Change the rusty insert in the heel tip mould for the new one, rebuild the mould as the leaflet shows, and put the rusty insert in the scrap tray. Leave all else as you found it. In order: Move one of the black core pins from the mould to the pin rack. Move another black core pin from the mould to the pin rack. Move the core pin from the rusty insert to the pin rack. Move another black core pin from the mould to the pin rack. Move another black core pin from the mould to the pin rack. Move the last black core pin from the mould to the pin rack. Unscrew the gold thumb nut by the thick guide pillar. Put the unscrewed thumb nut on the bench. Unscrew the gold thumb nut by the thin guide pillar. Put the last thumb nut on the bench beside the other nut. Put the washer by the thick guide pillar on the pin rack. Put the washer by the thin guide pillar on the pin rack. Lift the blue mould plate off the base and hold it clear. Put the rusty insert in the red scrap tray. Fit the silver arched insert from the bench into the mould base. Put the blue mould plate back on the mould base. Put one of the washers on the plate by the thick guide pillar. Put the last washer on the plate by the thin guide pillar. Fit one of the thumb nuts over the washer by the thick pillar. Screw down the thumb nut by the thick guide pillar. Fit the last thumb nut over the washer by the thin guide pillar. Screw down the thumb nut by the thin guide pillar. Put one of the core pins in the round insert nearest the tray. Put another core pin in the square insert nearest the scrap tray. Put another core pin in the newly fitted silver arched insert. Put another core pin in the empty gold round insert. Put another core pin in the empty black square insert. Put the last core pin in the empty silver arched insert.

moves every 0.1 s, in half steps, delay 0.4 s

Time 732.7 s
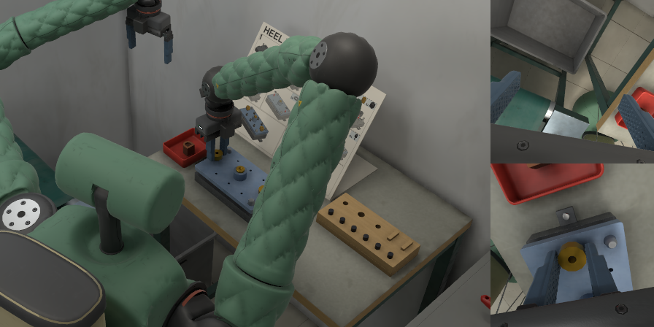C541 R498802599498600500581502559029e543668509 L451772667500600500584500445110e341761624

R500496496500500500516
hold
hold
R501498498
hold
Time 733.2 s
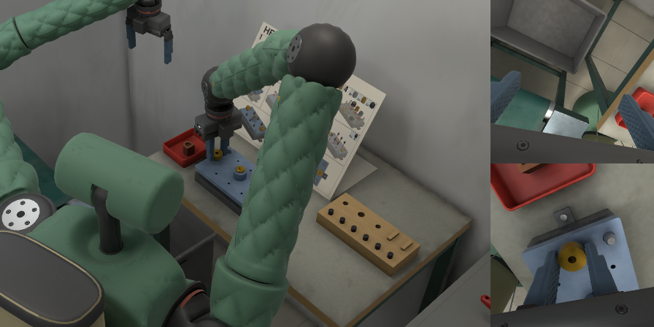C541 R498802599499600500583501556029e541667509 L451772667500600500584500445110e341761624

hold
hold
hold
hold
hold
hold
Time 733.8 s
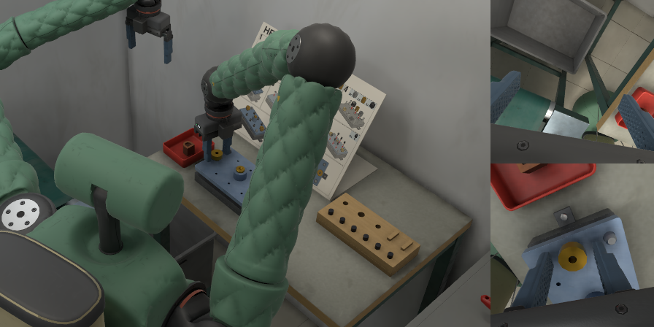C541 R498802599499600500583501556045e541667509 L451772667500600500584500445110e341761624

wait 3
R501498498500494500500
R501498498500472500500
R502498496502450501500
R502496496502438501500
R501496498502438501500
R499498497500438500500
R499498497500436500500
R499496497500438500500
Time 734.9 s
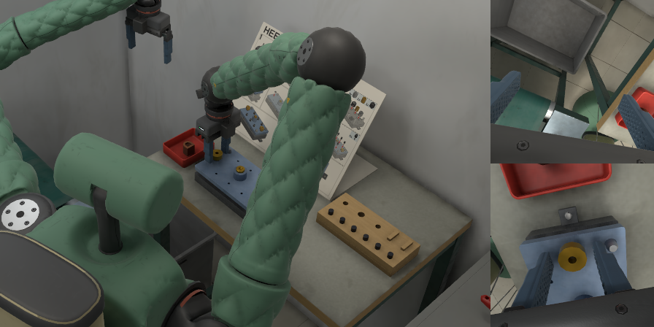C541 R498802599499600500567501575045e546669510 L451772667500600500584500445110e341761624

R501496498502438501500
R501498498502438501500
R499498497502438501500
R500498496500438500500
R500498496500438500500
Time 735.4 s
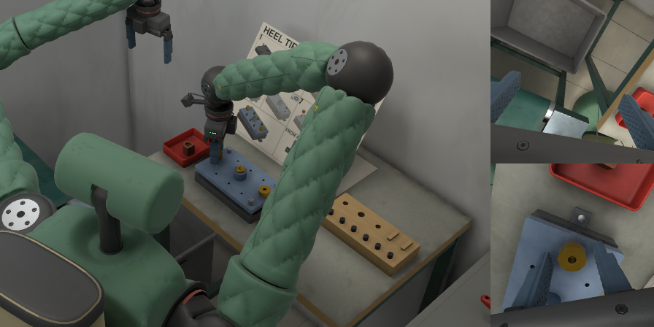C541 R499802599499600499508501600045e562678512 L451772667500600500584500445110e341761624

R501498498499438502500
R501498498502438501500
R501498498502438501500
R499496497500438500500
R499496497500440500500
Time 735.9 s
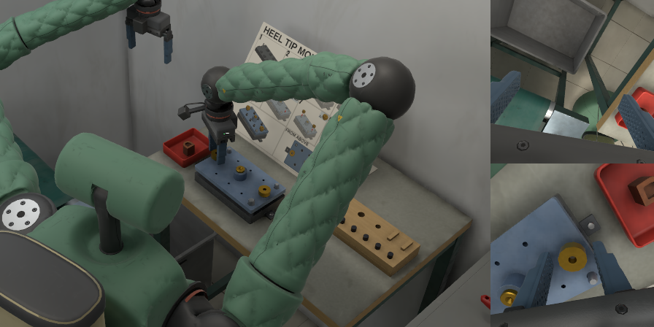C541 R499802599499600498452501588045e573687515 L451772667500600500584500445110e341761624

R499498497502438501500
R499498497502438501500
R502498496500438500500
R502498496500438500500
R501498498499436502500
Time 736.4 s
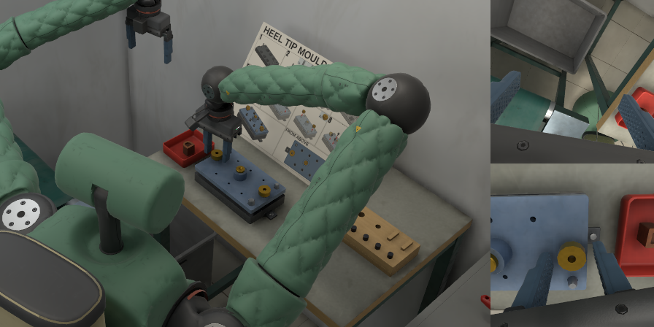C541 R499802599499600499412500547045e582697517 L451772667500600500584500445110e341761624

R501498498499436502500
R501496498502438501500
R500498496502438501500
R500498496502438501500
R500498496500444500500
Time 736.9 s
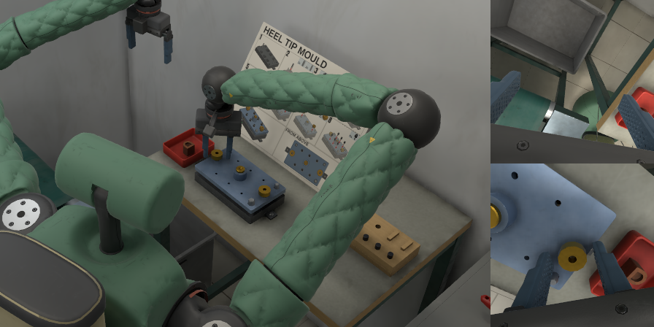C541 R499802599499600498400499491045e590707520 L451772667500600500584500445110e341761624

R499498497500468500500
R499496497500488500500
hold
hold
hold
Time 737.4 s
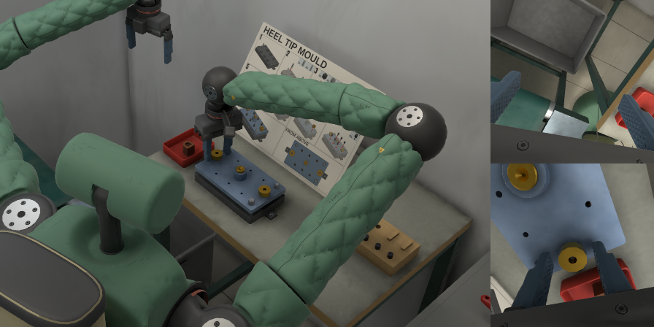C541 R499802599500600498416499445045e594715522 L451772667500600500584500445110e341761624

R501498498
hold
hold
R499498497500500500496
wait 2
R502496496502500501496
hold
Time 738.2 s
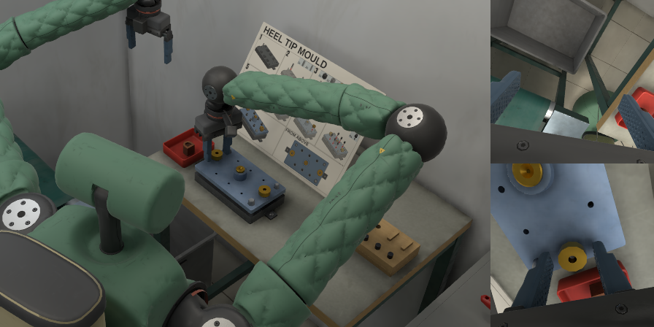C541 R499802599500600498417499444045e594715522 L451772667500600500584500445110e341761624

R501496498500500500496
hold
R499498497500500500496
hold
R500498496500500500496
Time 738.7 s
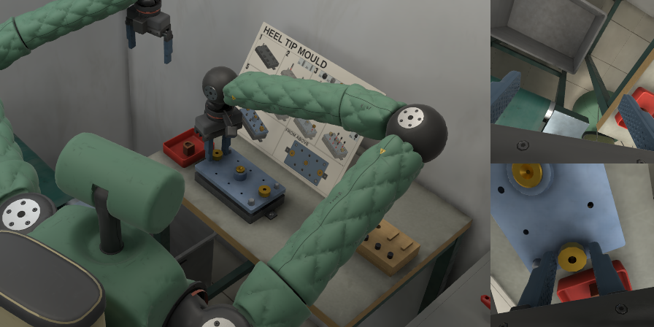C541 R499802599500600499417499444033e594715521 L451772667500600500584500445110e341761624

hold
R502498496500500500496
hold
R501498498500500500505
hold
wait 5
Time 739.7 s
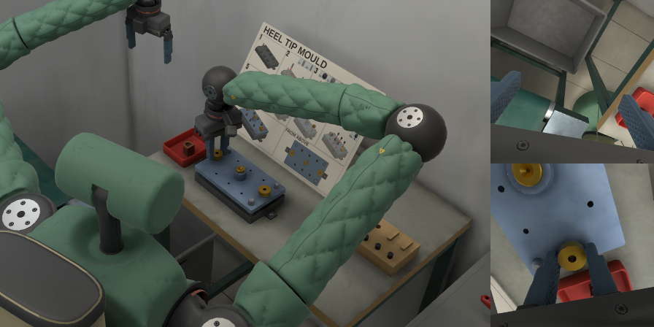C541 R499802600500600499417499444029e594715522 L451772667500600500584500445110e341761624

hold
hold
R500496496
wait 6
R501496498500508500500
R501496498500536500500
R501498498500564500500
R502498496500580500500
R500498496498580499500
R500498496498582499500
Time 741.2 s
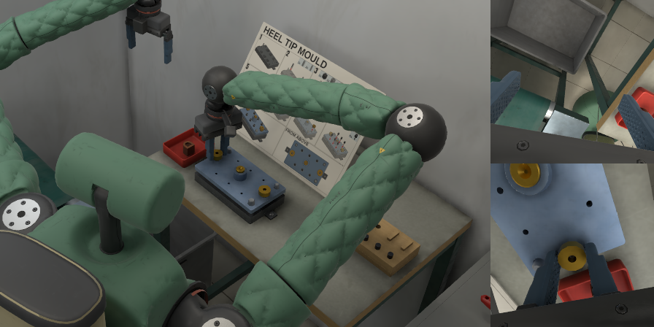C541 R499802599500600499412499453029e594714521 L451772667500600500584500445110e341761624

R499496497498582499500
R499496497499582497500
R499496497499580497500
R499496497501580498500
R500496496500582500500
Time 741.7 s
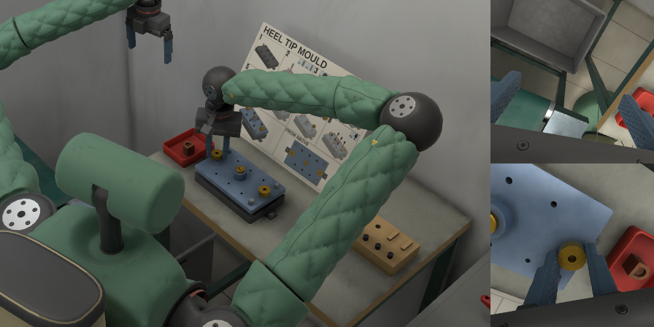C541 R499802599499600498403499526029e588705519 L451772667500600500584500445110e341761624

R500496496500582500500
R500496496498582499500
R500496496498582499500
R501496498498580499500
R501496498498582499500
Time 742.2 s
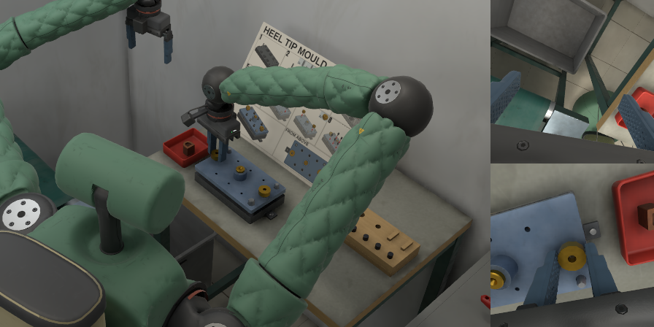C541 R499802599498600499446500584029e580694516 L451772667500600500584500445110e341761624

R501496498499582497500
R502496496499580497500
R500496496498576499500
R502496496500558500500
R500496496500540500500
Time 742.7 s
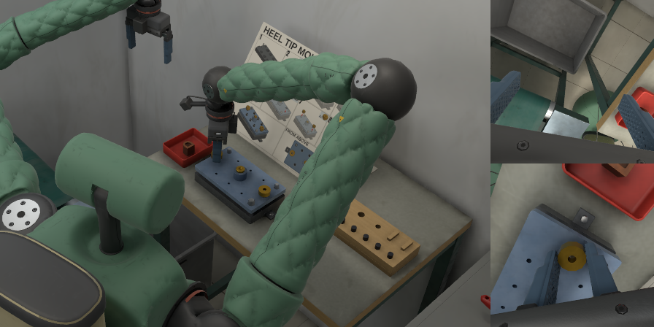C541 R499802599498600499518501598029e569683514 L451772667500600500584500445110e341761624

R499496497500530500500
R499496497498528499500
R499496497498528499500
R500496496500530500500
R500496496500530500500
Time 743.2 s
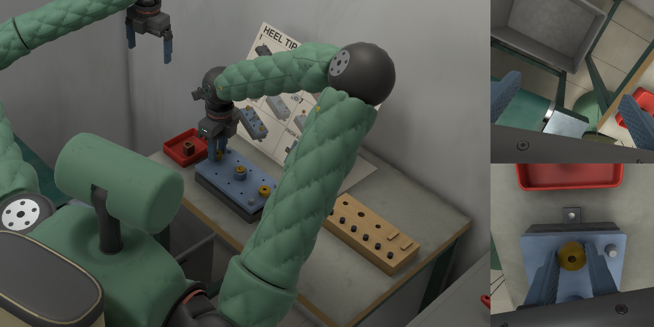C541 R498802599498600500563501578029e559676511 L451772667500600500584500445110e341761624

R500496496500528500500
R501496498501518498500
R502496496501508498500
R502496496
hold
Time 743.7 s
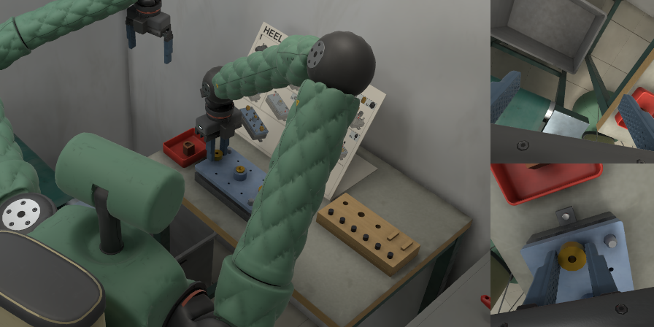C541 R498802599498600500579502561029e550671510 L451772667500600500584500445110e341761624

R502498496500500500516
hold
hold
hold
hold
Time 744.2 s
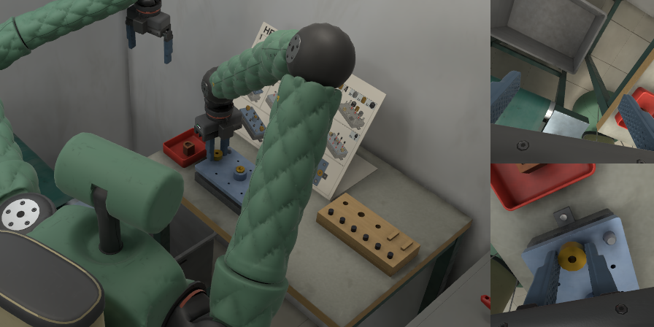C541 R498802599499600500583501556033e541666509 L451772667500600500584500445110e341761624

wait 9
R499496497500488500500
R499496497502464501500
R501498498502444501500
R501498498500438500500
R501498498500438500500
R499498497502436501500
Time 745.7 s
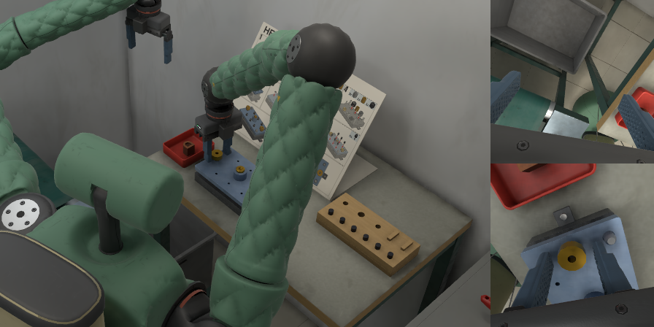C541 R498802599499600500579501561045e544668509 L451772667500600500584500445110e341761624

R499496497502438501500
R499496497500438500500
R501498498500438500500
R501498498500436500500
R502498496502436501500
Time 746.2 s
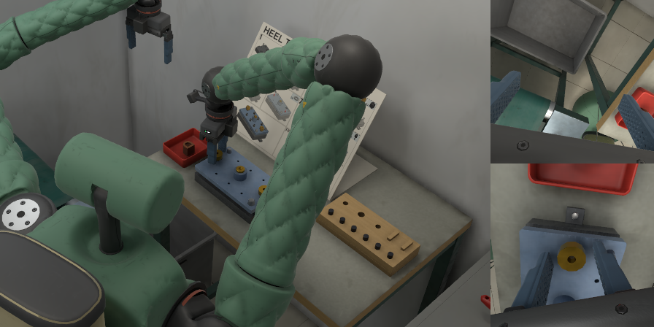C541 R498802599498600500533501594045e558675511 L451772667500600500584500445110e341761624

R500498496502438501500
R499496497502440501500
R499496497500438500500
R499498497500438500500
R501498498500438500500
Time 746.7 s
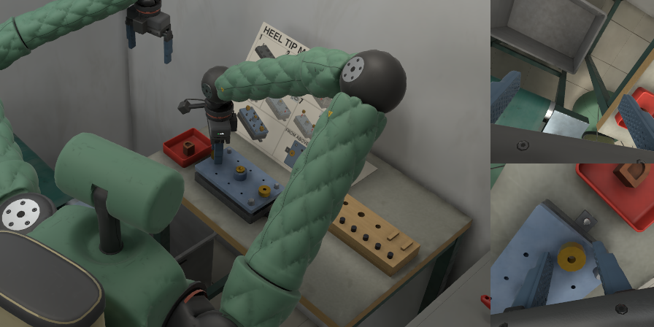C541 R499802599498600499481501598045e568682513 L451772667500600500584500445110e341761624

R501498498499438502500
R501498498501438503500
R502498496502438501500
R500498496502438501500
R499496497500438500500
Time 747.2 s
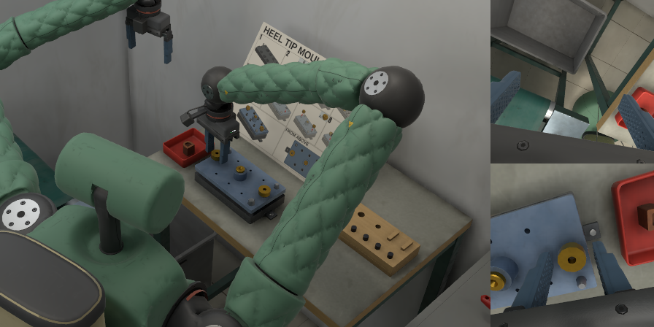C541 R499802599499600498427500568045e580694517 L451772667500600500584500445110e341761624

R502498496500436500500
R499498497502438501500
R500498496502438501500
R500496496500438500500
R501496498500436500500
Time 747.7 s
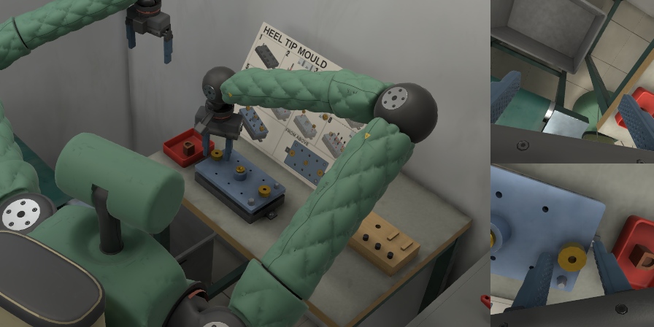C541 R499802599499600498401500516045e587704519 L451772667500600500584500445110e341761624

R501498498499438502500
R501498498502450501500
R499498497502474501500
R497496496500492500500
hold
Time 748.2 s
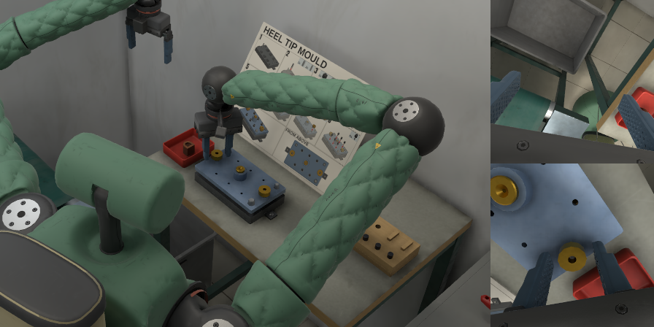C541 R499802599500600498409499459045e593713521 L451772667500600500584500445110e341761624

hold
hold
hold
hold
R501498498500500500496
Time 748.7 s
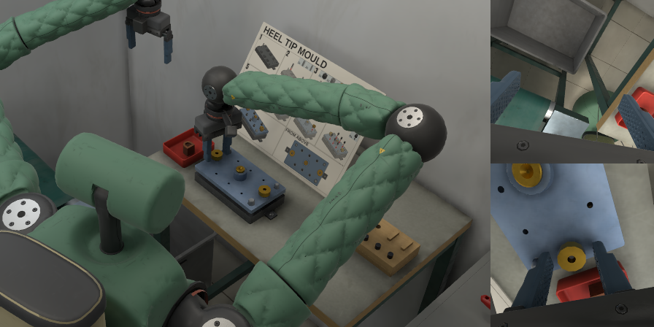C541 R499802599500600498417499444045e594715522 L451772667500600500584500445110e341761624

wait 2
R500496496502500501496
hold
R502496496500500500496
R501498498
R499498497500500500496
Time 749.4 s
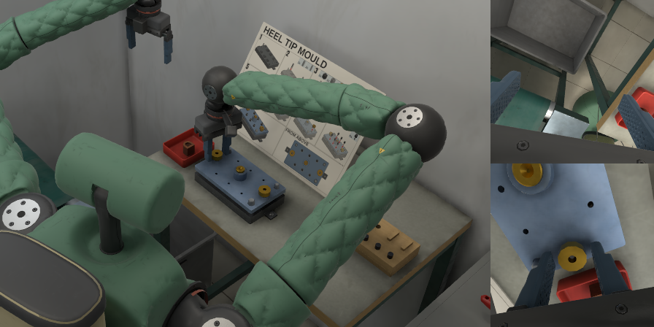C541 R499802599500600498417499444037e594715522 L451772667500600500584500445110e341761624

R499498497
R499498497500500500496
hold
R499498497500500500496
hold
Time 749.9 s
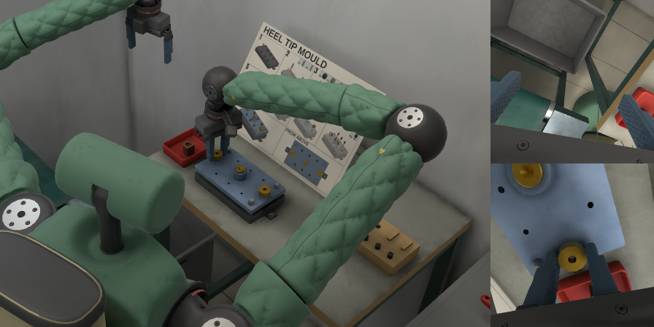C541 R499802599500600498417499444029e594715522 L451772667500600500584500445110e341761624

R501498498500500500505
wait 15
R500496496500516500500
R502496496500546500500
R500496496500570500500
R499496497500580500500
R499496497500582500500
R499496497498582499500
R502496496498582499500
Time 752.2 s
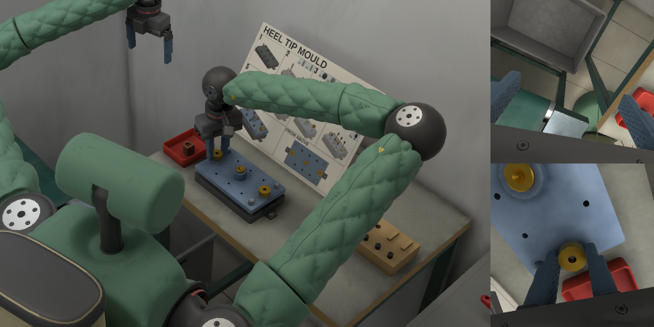C541 R499802599499600498407499463029e593712521 L451772667500600500584500445110e341761624

R500496496501582498500
R501496498501580498500
R501496498500580500500
R501496498500580500505
R501496498498584499500
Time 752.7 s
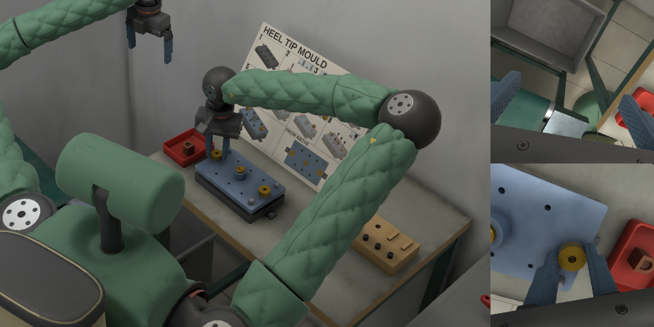C541 R499802599499600498407499537029e586702518 L451772667500600500584500445110e341761624

R501496498498582499500
R501496498499582497500
R500496496499584497500
R500496496499582497500
R500496496498580499500
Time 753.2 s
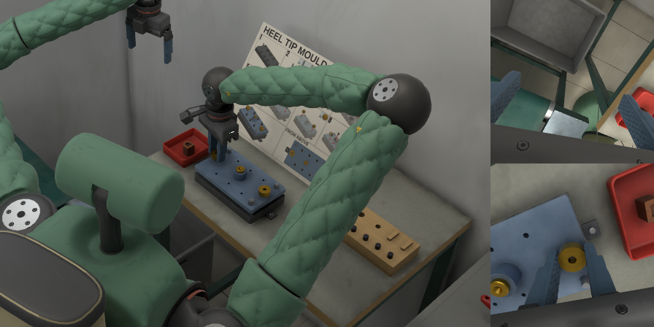C541 R499802599498600499450500587027e580694516 L451772667500600500584500445110e341761624

R500496496500582500500
R499496497498568499500
R499496497498542499500
R499496497500520500500
R502496496500512500500
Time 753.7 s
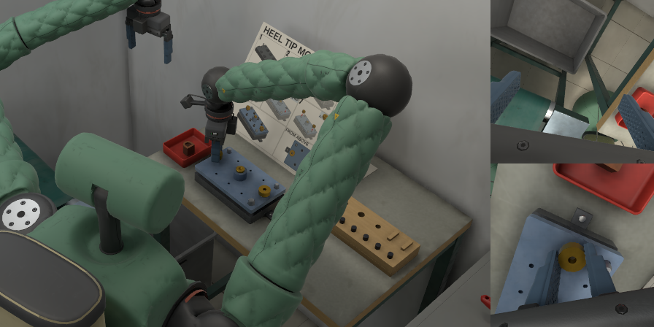C541 R498802599498600500529501596027e565680513 L451772667500600500584500445110e341761624

R502496496500512500500
R502496496500512500500
R502496496500510500500
R501496498500510500500
R501496498500512500500
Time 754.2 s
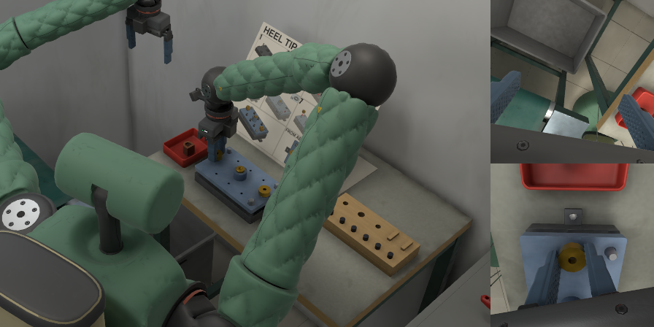C541 R498802599498600500555501583028e560677512 L451772667500600500584500445110e341761624

R501496498500512500500
R501496498500512500500
R501496498500512500500
R499496497500512500500
R499496497500512500500
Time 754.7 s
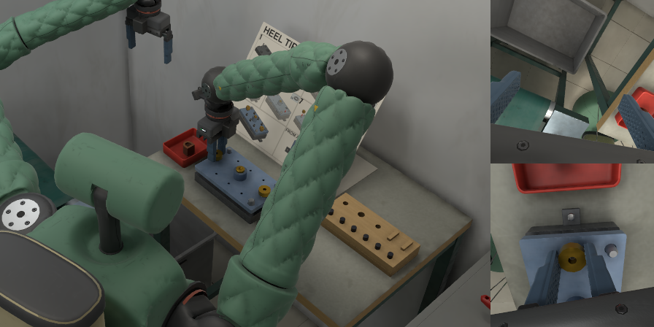C541 R498802599498600500562501578027e558676512 L451772667500600500584500445110e341761624

R499496497500512500500
R501496498500512500500
R501496498500512500500
R502496496500512500500
R502496496500512500500
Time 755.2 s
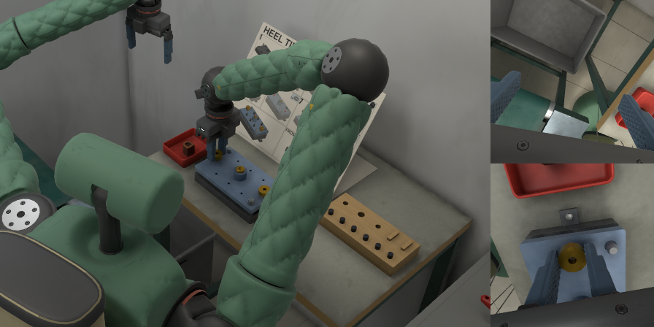C541 R498802599498600500569501572028e556674511 L451772667500600500584500445110e341761624

R500496496500512500500
R499496497501512498500
R499496497500512500505
R500496496500512500500
R502496496500512500500
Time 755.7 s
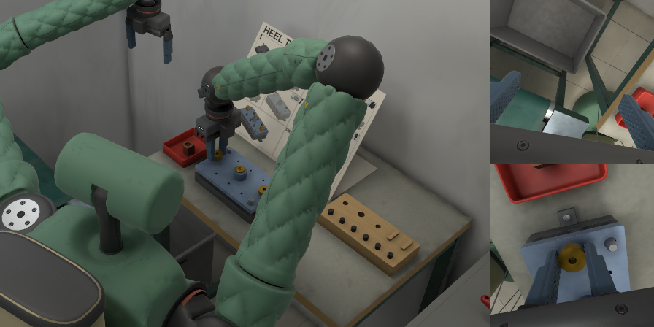C541 R498802599498600500576501566028e551671510 L451772667500600500584500445110e341761624

R502496496498512499500
R502496496498510499505
hold
hold
R502498496500500500517
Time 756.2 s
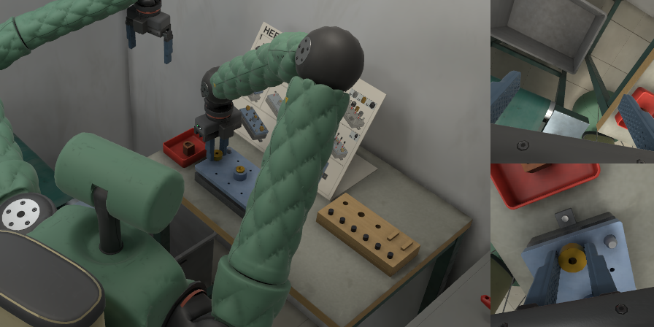C541 R498802599498600500581501558029e542667509 L451772667500600500584500445110e341761624

hold
hold
hold
hold
hold
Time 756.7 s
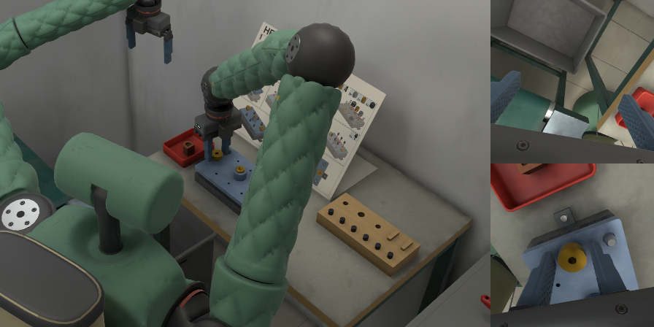C541 R498802599499600500583501556046e541667509 L451772667500600500584500445110e341761624

hold
R499496497
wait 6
R501498498500492500500
R502498496500468500500
R502498496502448501500
R502498496502440501500
R502496496502438501500
R499496497500436500500
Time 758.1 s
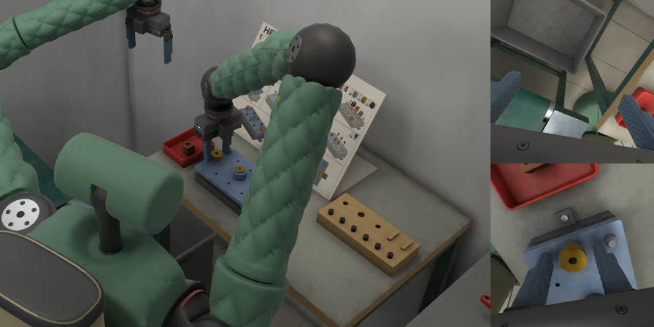C541 R498802599499600499577501564046e543668510 L451772667500600500584500445110e341761624

R501496498500446500500
R499498497500468500500
hold
hold
hold
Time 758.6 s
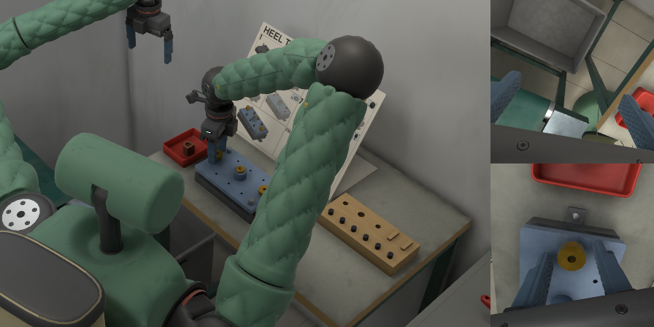C541 R499802599499600499531501595046e556674511 L451772667500600500584500445110e341761624

hold
hold
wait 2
R499496497500498500460
R499496497500498500460
R502498496502500501460
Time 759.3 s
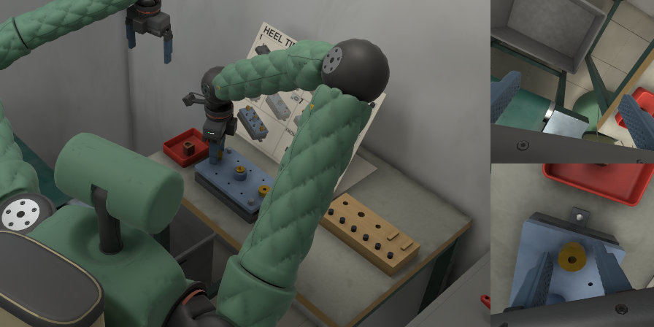C541 R499802599499600499528501596046e557675512 L451772667500600500584500445110e341761624

R502498496502500501490
R502498496500500500490
R502498496500500500490
R501498498
hold
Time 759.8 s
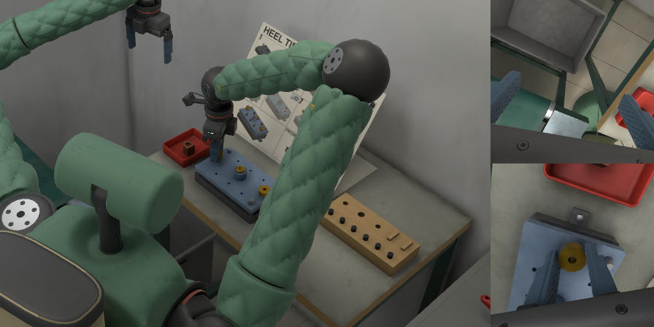C541 R498802599498600499527501596029e558675511 L451772667500600500584500445110e341761624

hold
hold
hold
hold
R499498497
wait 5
R500496496
hold
hold
hold
hold
R501496498
hold
hold
hold
R501496498500508500500
R501496498500516500500
R500496496500522500500
R500496496500520500500
R500496496500514500500
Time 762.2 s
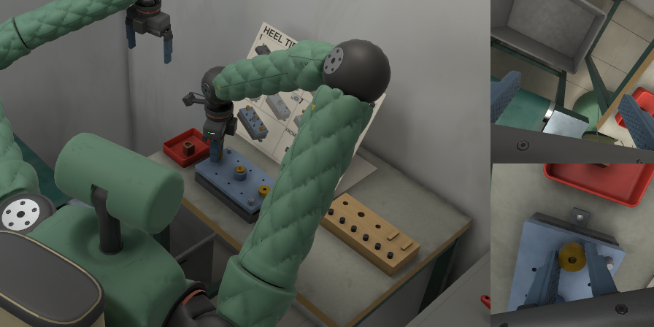C541 R498802599498600499527501596029e557675511 L451772667500600500584500445110e341761624

R502496496500510500500
R502496496500510500500
R502496496498510499500
R501496498498508499500
R501496498500508500500
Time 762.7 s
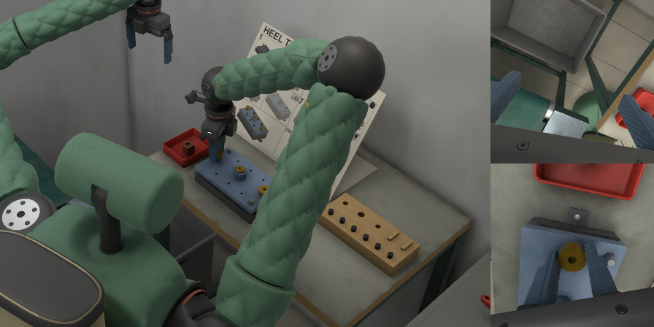C541 R498802599498600500539501592029e555673511 L451772667500600500584500445110e341761624

R501496498500510500500
R501498498500500500500
hold
hold
hold
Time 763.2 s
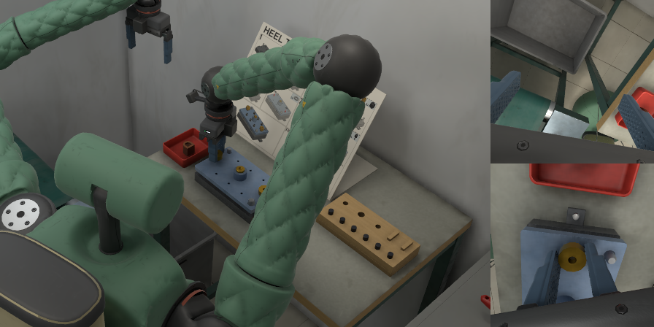C541 R498802599498600500545501589029e553672511 L451772667500600500584500445110e341761624

hold
R501498498500498500517
hold
hold
hold
R500496496
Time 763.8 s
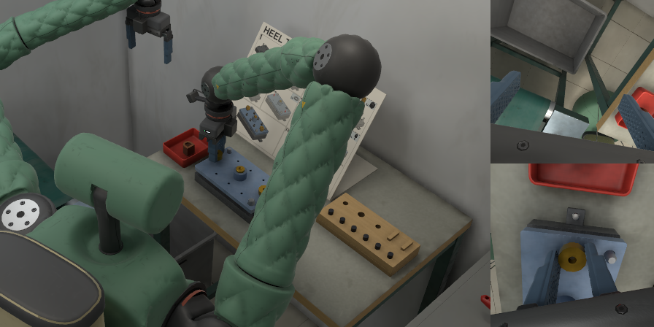C541 R498802599498600499545501590030e553673511 L451772667500600500584500445110e341761624

hold
hold
hold
hold
hold
hold
